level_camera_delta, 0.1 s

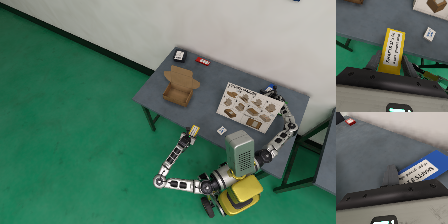R 725 1437 975, -31 49 81, 94 1 35, 0. L 62 1357 539, 33 75 58, 87 0 -50, 56. Base. Camera 1459, -8 87 49, 100 9 0

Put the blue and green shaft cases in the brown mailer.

R509500489495502497501 L500499500500500500489 B500500500
